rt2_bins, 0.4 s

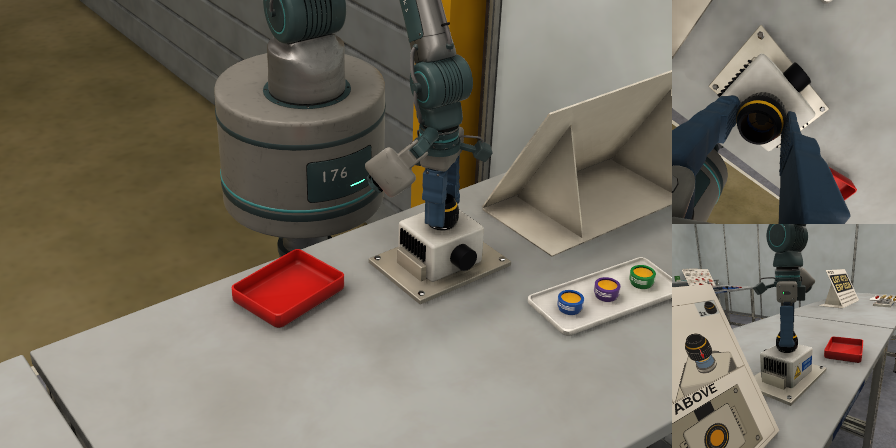R 498 -12 113, 0 0 -100, 56 -83 0, 54. Base. Camera 1738 -910 1082, -73 42 -54, 50 86 -1

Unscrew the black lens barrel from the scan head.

0 133 132 129 128 128 185 128 128 128 128
